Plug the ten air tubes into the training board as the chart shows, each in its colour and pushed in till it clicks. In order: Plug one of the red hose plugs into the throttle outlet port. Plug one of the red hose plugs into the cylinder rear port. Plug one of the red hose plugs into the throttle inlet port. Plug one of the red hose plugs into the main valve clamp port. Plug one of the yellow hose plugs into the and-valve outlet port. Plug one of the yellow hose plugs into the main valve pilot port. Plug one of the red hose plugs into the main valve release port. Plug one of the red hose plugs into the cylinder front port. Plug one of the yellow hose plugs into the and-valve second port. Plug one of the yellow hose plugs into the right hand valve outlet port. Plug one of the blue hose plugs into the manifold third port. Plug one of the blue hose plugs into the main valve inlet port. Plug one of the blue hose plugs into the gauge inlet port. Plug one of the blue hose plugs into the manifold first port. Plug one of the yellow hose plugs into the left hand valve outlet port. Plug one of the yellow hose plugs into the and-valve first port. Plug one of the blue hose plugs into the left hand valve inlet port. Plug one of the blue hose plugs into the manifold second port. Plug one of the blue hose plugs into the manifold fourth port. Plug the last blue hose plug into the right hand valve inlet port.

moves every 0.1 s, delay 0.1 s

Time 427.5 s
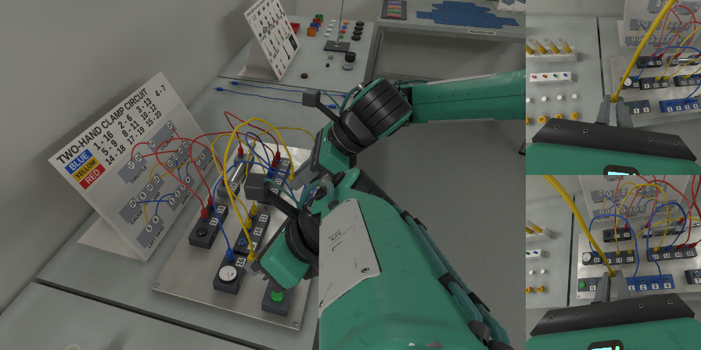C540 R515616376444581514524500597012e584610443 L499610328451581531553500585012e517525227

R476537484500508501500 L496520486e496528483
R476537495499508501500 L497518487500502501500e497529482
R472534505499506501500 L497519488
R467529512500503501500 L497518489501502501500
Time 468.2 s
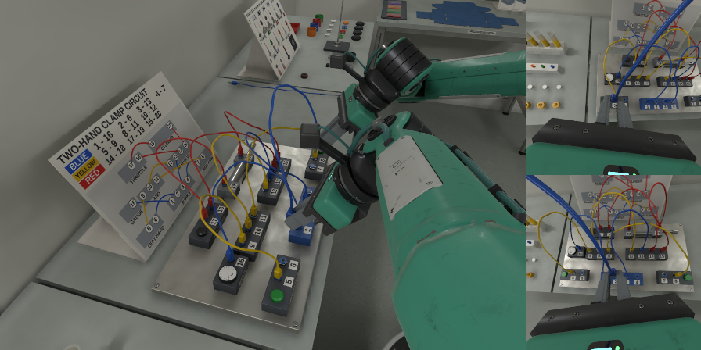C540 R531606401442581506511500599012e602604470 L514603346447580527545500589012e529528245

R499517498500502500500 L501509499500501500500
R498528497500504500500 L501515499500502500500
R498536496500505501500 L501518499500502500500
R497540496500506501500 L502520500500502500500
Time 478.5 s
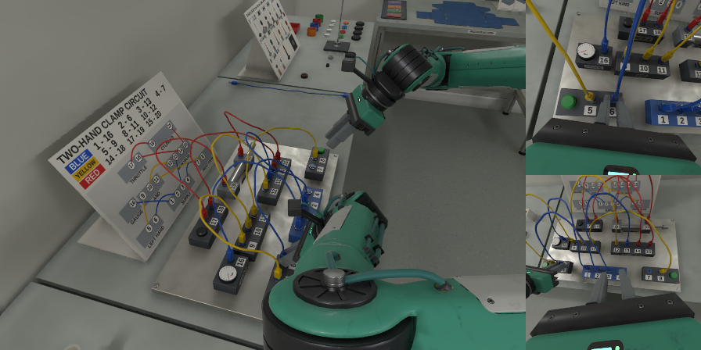C540 R540614416441580503505500600022e625602484 L513653365446581522538500593022e517562277

L502499499
L508493496
L515486493
L524477489498500497500e501483496
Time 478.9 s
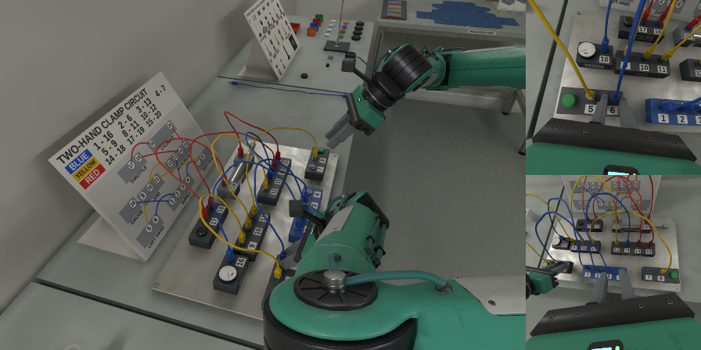C540 R540614416441580503505500600022e625602484 L515652364446581522537500593022e517561276

Re498500501 L529470485497499493500e501475491
L530465483496499489500e503470486
L528461482495500487500
L526461480494500485500
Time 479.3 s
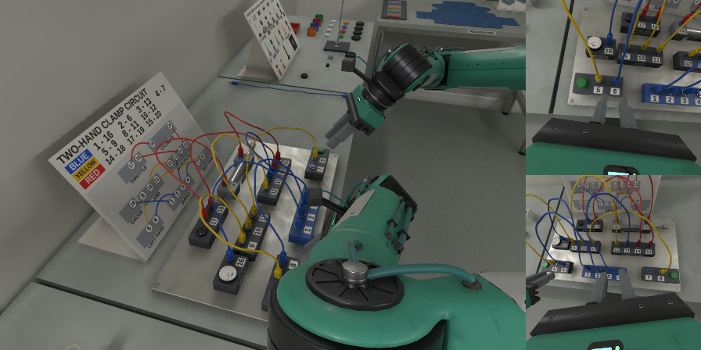C540 R540614416441580503505500600022e625602484 L527639358455587518537500593022e518550270

L523459480494500485500
L521458480494500486500
L519458480494500486500e510472478
L515457479494500486500
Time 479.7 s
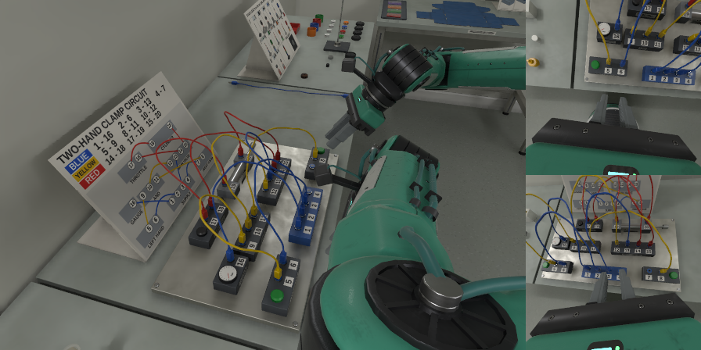C540 R540614416441580503505500600022e625602484 L536623350473596511537500593022e522538260

L511455479495500487500
L508455478495499487500
L506455479495499488500
L504463484496500490500
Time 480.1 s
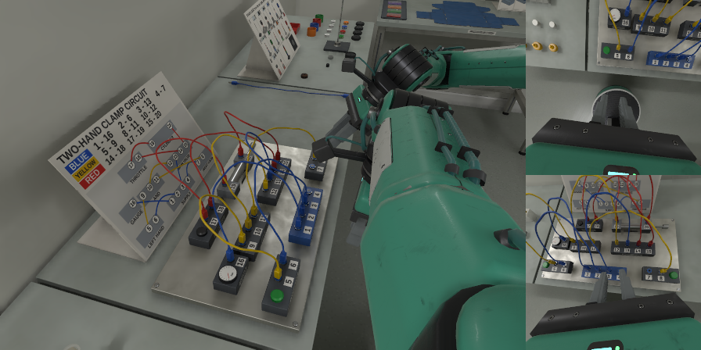C540 R540614416441580503505500600022e625602484 L540605341491600503536500593022e527530249

L503472489497500493500
L501485494498500496500
hold
L501499499
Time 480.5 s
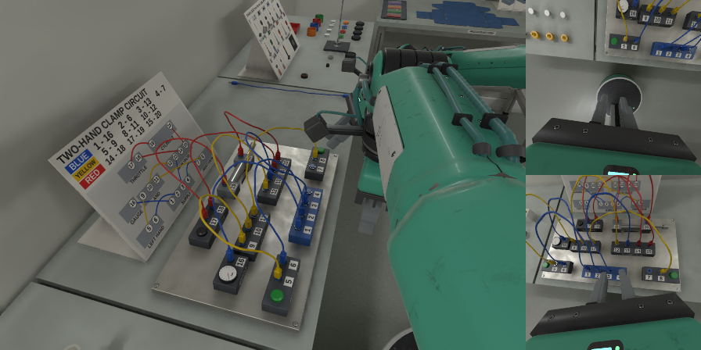C540 R540614416441580503505500600022e625602484 L540595337500600500536500593022e529529246

hold
hold
B501497500
B502492500
B504485500
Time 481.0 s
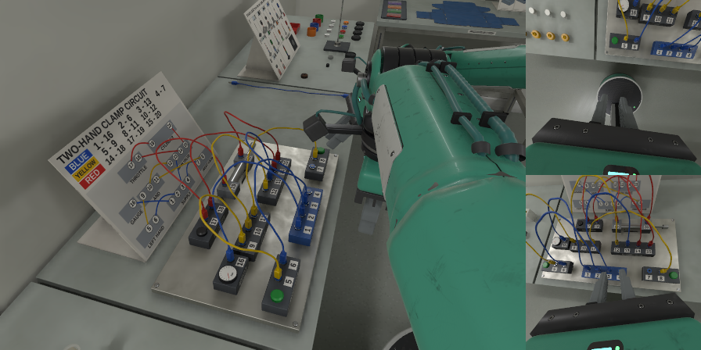C540 R540614416441580503505500600022e625602486 L541595338500600500536500593022e529529247

B506479500
B508473500
B510468500
B511462500
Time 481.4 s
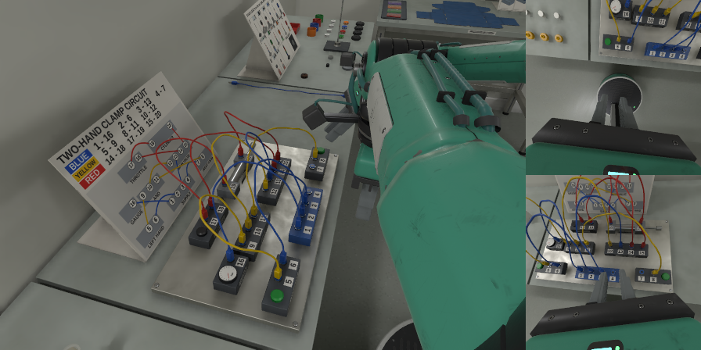C540 R540614426441580503505500600022e626602496 L541595348500600500536500593022e529529258

B513457500
B514452501
B516447501
B517442500
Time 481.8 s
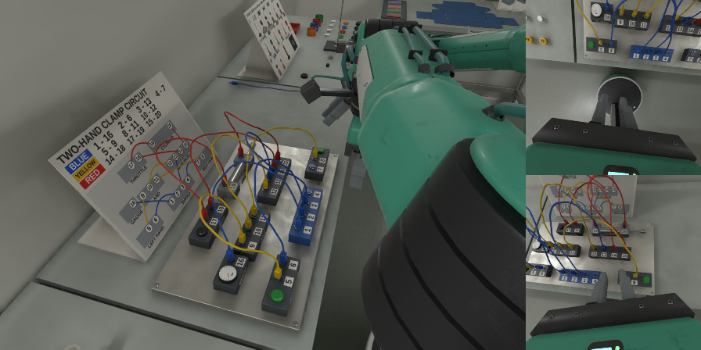C540 R541614445441580503505500600022e626602517 L542595366500600500536500593022e530529279

B518439500
B518436500
B519433500
B520431500
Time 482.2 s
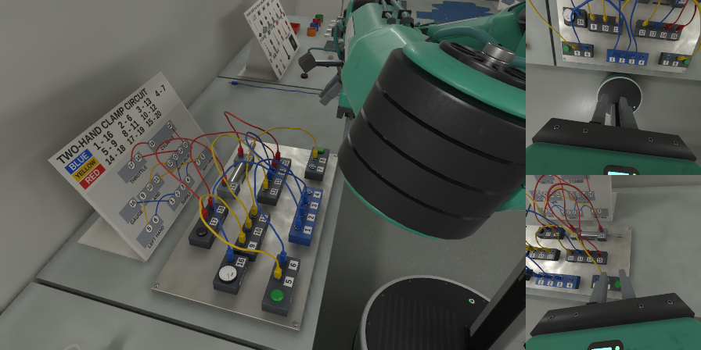C540 R543614472441580503505500600022e628602544 L543595394500600500536500593022e532529306

B521429500
B522427500
B522426501
B522426501
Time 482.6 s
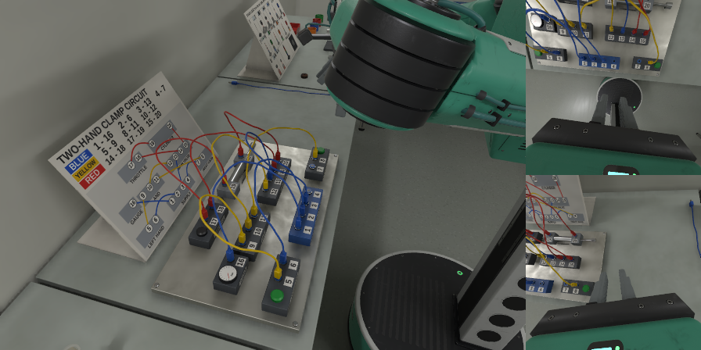C540 R544614504441580503505500600022e629602576 L545595425500600500536500593022e533529337

B521427500
B521428500
B521429500
B521430500
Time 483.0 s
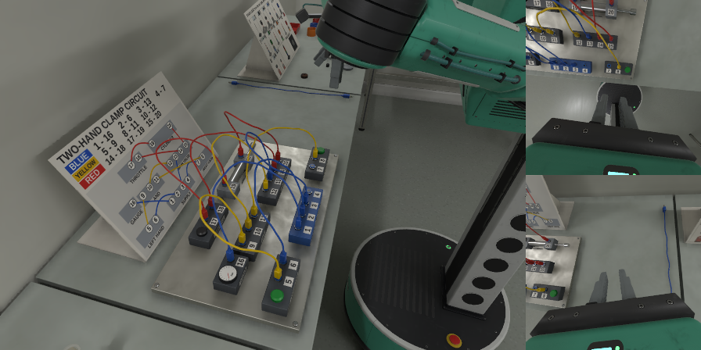C540 R546614535441580503505500600022e631602607 L547595456500600500536500593022e535529369

B520433500
B519436501
B517439501
B516443500
